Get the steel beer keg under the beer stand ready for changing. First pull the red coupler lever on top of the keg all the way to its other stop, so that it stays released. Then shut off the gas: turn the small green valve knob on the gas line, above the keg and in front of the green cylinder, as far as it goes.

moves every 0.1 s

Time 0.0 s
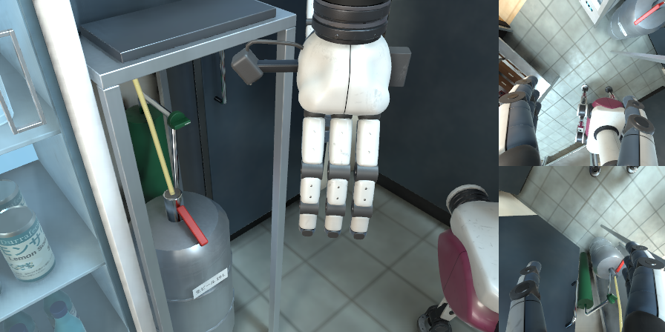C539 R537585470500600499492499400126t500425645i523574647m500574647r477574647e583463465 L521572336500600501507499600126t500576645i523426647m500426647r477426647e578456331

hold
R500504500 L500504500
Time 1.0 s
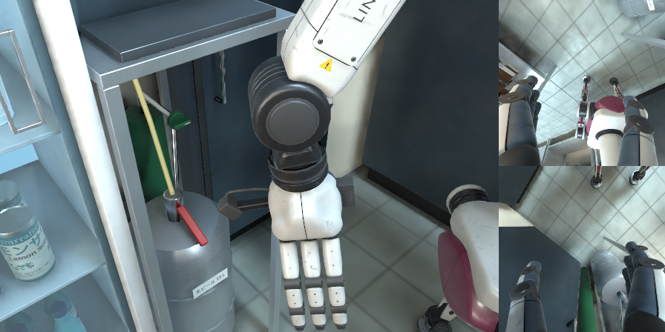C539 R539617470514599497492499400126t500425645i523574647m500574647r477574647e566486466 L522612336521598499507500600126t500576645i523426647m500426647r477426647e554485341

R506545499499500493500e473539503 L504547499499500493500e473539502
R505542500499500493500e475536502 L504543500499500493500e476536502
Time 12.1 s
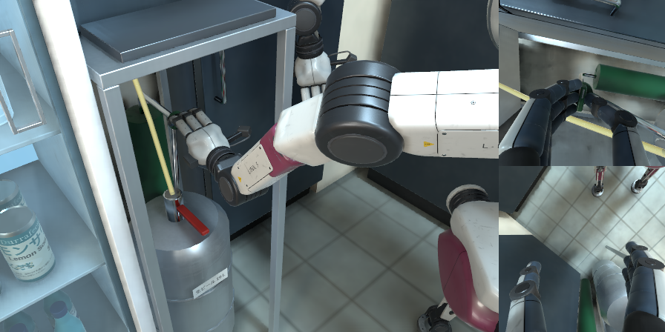C539 R542631470523597497491499400126t500425645i523574647m500574647r477574647e556501467 L463625446444501583513599508006t500512643i523492645m500489646r477486647e533567356

L500500499515500477500t500479488
L500500500523500466500t500478488i500509497m500513495r500518493
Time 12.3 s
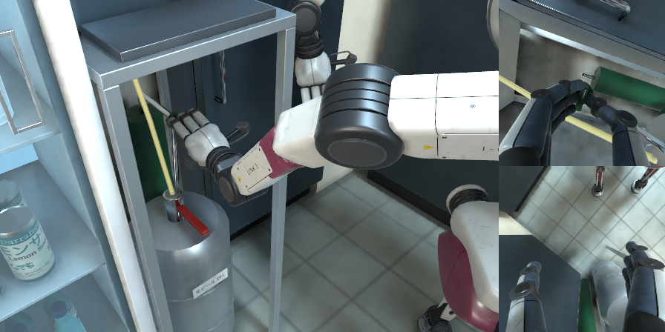C539 R542631470523597497491499400126t500425645i523574647m500574647r477574647e556501467 L463625446444501583527595517005t500512643i523495644m500489645r477485647e533567355

L501500500528500458500i500505498r500520492
L501499500531500454500i500502499m500515494
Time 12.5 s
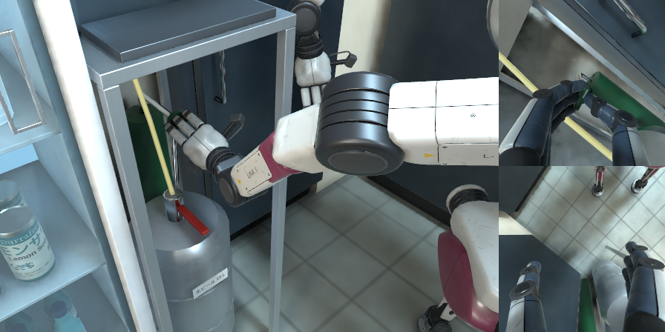C539 R542631470523597497491499400126t500425645i523574647m500574647r477574647e556501467 L463626446444501583553577535006t500512643i523497643m500488646r477486647e532569353

L501499500532500453500
L501499500532500453500
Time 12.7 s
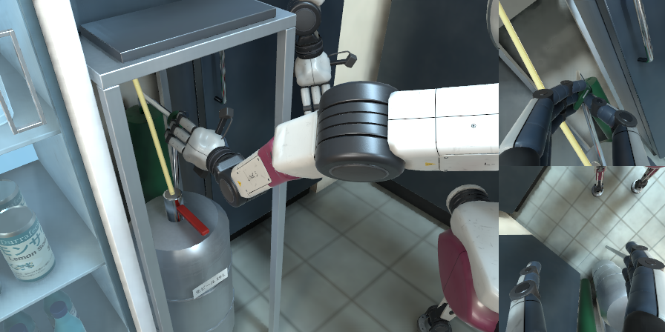C539 R542631470523597497491499400126t500425645i523574647m500574647r477574647e556501467 L463625446444500583574546550006t500512643i523497643m500488646r477487647e532570351

L501499500531501454500
L501499500530501455500i500501500m500516493
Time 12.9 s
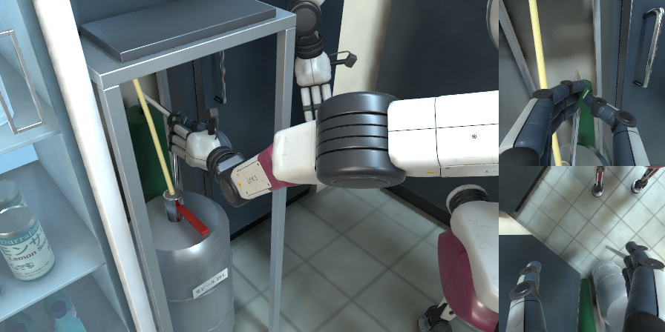C539 R542631470523597497491499400126t500425645i523574647m500574647r477574647e556500467 L463625446444500583583507556006t500512643i523497643m500488646r477487647e532572349

L501499500528500459500
L501499500523500465500
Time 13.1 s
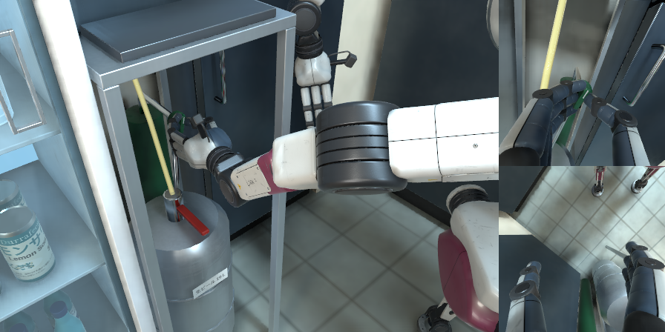C539 R541631470523597497491499400126t500425645i523574647m500574647r477574647e556500467 L463625446444499583579471554006t500511643i523497643m500488646r477487647e532573347

L500499499518501473500
L500499499514501480500
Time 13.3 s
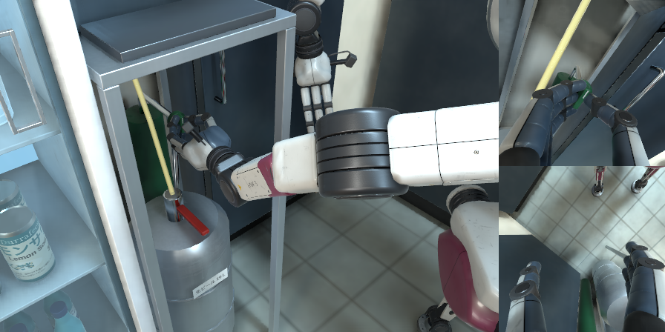C539 R542631470523597497491499400126t500425645i523574647m500574647r477574647e556500467 L463625446444499583571449548007t500511643i523497643m500487646r477487646e532574346

L500500500509500486500i500500501m500518493
L500499500i500505498r500516493
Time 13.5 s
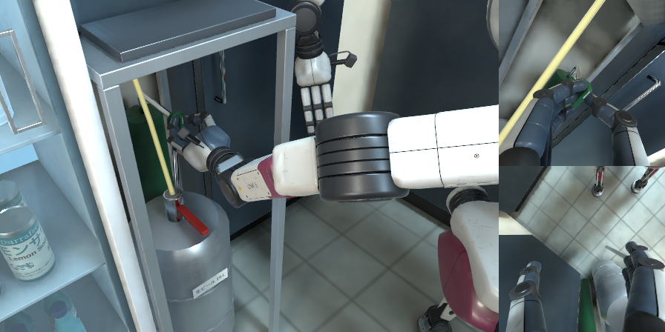C539 R542631470523597497491499400126t500425645i523574647m500574647r477574647e556501467 L463625446444499583566439544009t500512643i523498643m500486646r477487646e532575346

Lm500518493
hold
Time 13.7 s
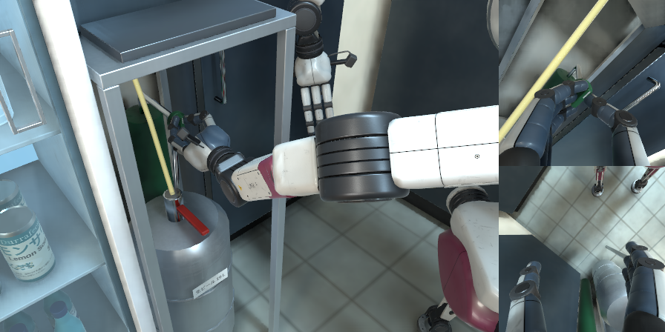C539 R542631470523597497491499400126t500425645i523574647m500574647r477574647e556501467 L463625446443500582565438544009t500512643i523500642m500485647r477487646e532574346

hold
L500499499498501503500t500488495i500501499m500509497r500508497
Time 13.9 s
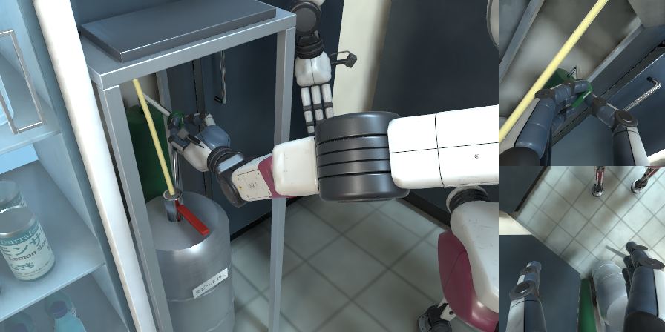C539 R542631470523597497491499400126t500425645i523574647m500574647r477574647e556501467 L463625446444500583566439545009t500512643i523500642m500485647r477487646e532574346

L501499498495501507500t500501500i500499500m500501500r500501500
L502499495494501509500t500502500i500499500m500498500r500498500
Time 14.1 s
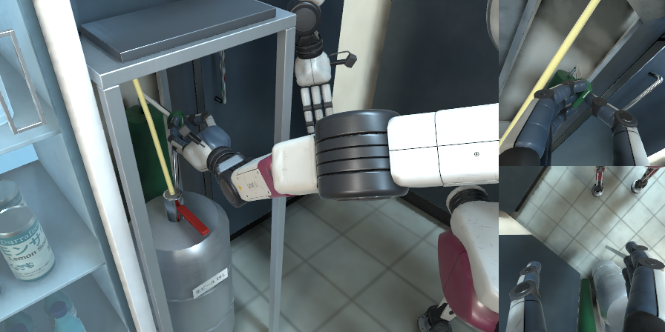C539 R541631470523597497491499400126t500425645i523574647m500574647r477574647e556501467 L463625445444500583570446547011t500513644i523499643m500485647r477487647e532574346

L504499491493500510500t500503500i500498500m500497500r500497500
L510499482492500509500t500503500i500497500m500496500r500496500
